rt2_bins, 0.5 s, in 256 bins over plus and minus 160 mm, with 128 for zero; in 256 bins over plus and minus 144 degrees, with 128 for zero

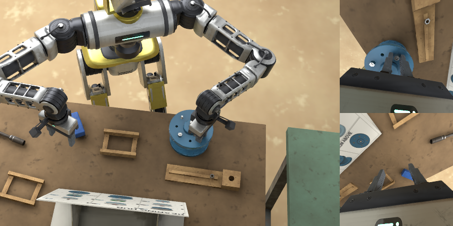R 362 -294 961, 0 0 -100, -72 -70 0, 65. L 436 154 895, 0 0 -100, 59 -81 0, 20. Base. Camera 1249 -288 2466, -50 20 -84, 28 96 6

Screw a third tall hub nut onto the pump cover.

0 128 128 128 128 128 128 105 128 128 128 128 128 123 255 128 128 128
